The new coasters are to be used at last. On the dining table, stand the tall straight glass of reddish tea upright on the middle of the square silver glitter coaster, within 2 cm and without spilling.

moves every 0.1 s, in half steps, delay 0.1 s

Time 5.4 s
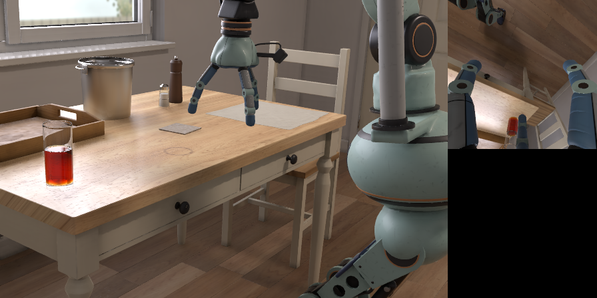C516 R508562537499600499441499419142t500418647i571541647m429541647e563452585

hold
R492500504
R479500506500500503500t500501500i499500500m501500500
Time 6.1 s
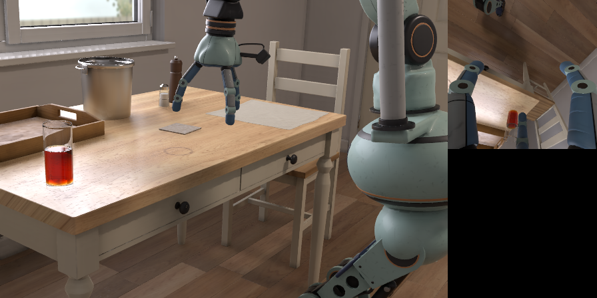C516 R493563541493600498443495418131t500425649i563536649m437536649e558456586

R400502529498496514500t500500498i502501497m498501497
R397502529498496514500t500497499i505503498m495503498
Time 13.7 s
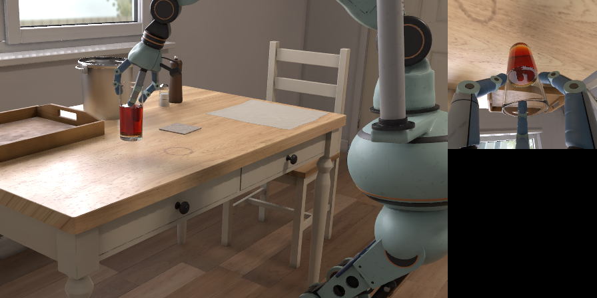C516 R444576635463593507426475437058t500464646i534519646m469518646e541471623

R543498599501516498500
R541496600501518498500
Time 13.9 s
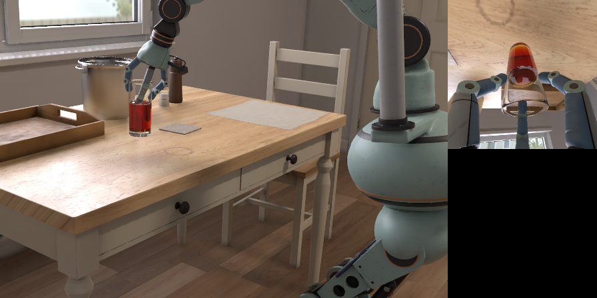C516 R448576644463593509423475441058t500464646i534519646m469518646e542470625

R541496600500518500500
R540496599500516500500
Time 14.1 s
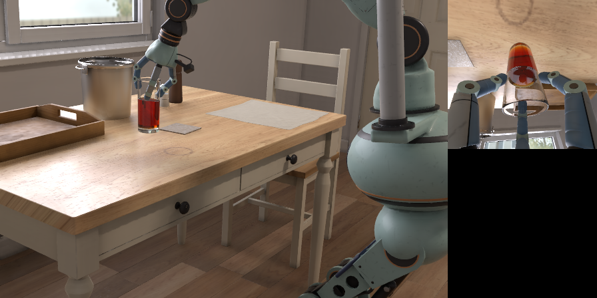C516 R453576657464593512419475447058t500464646i534519646m469518646e545469631

R541498597501516498500
R541498597501518498500
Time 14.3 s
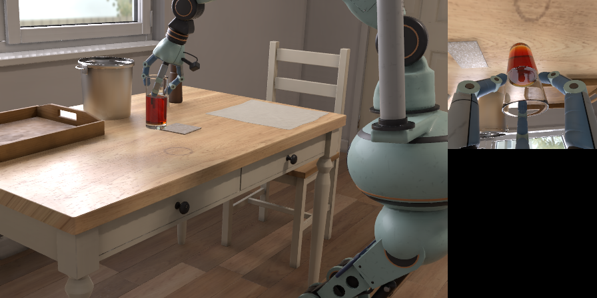C516 R458576668465593514416475452058t500464646i534519646m469518646e547469635

R541500600500518500500
R541506600502518501500
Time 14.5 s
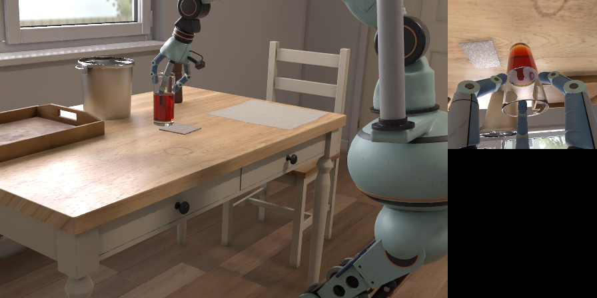C516 R461576676466593516413476457058t500464646i534519646m469518646e548469637

R538514595502516501500
R534522578501514498500
